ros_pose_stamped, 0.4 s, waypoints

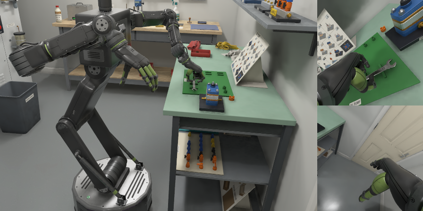R 342 -449 1137, 1 -1 -100, 100 0 1, 96, tips 15 -12 123, 21 106 124, 4 106 125, -13 107 122, -28 104 102. L 453 258 891, 4 1 -100, -98 -18 -5, 14, tips 17 -27 107, 17 -68 108, 7 -43 74, -10 -41 66, -22 -39 60. Base. Camera 630 -1271 1489, -23 87 -44, 96 26 2
right_pose: {position: {x: 0.3421, y: -0.4494, z: 1.1373}, orientation: {x: 0.706, y: 0.708, z: -0.001, w: 0.006}}
right_gripper: {position: 0.0960}
right_thumb: {thumb_x: 0.0150, thumb_y: -0.0120, thumb_z: 0.1231}
right_index: {index_x: 0.0211, index_y: 0.1057, index_z: 0.1242}
right_middle: {middle_x: 0.0040, middle_y: 0.1063, middle_z: 0.1253}
right_ring: {ring_x: -0.0125, ring_y: 0.1067, ring_z: 0.1216}
right_little: {little_x: -0.0281, little_y: 0.1044, little_z: 0.1022}
left_pose: {position: {x: 0.4534, y: 0.2576, z: 0.8915}, orientation: {x: -0.769, y: 0.639, z: -0.014, w: 0.018}}
left_gripper: {position: 0.0138}
left_thumb: {thumb_x: 0.0173, thumb_y: -0.0265, thumb_z: 0.1066}
left_index: {index_x: 0.0172, index_y: -0.0675, index_z: 0.1077}
left_middle: {middle_x: 0.0065, middle_y: -0.0431, middle_z: 0.0740}
left_ring: {ring_x: -0.0103, ring_y: -0.0407, ring_z: 0.0657}
left_little: {little_x: -0.0218, little_y: -0.0390, little_z: 0.0596}
base: {forward: 0.0000, left: 0.0000, turn_left: 0.000}

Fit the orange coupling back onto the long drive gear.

right_pose: {position: {x: 0.3420, y: -0.4498, z: 1.1376}, orientation: {x: 0.707, y: 0.708, z: 0.000, w: 0.006}}
left_pose: {position: {x: 0.4524, y: 0.2577, z: 0.9016}, orientation: {x: -0.769, y: 0.639, z: -0.013, w: 0.017}}
left_gripper: {position: 0.0144}
left_thumb: {thumb_x: 0.0173, thumb_y: -0.0259, thumb_z: 0.1064}
left_index: {index_x: 0.0172, index_y: -0.0674, index_z: 0.1077}
left_middle: {middle_x: 0.0058, middle_y: -0.0431, middle_z: 0.0733}
left_ring: {ring_x: -0.0102, ring_y: -0.0408, ring_z: 0.0652}
left_little: {little_x: -0.0211, little_y: -0.0390, little_z: 0.0589}
base: {forward: 0.0000, left: -0.0002, turn_left: 0.000}
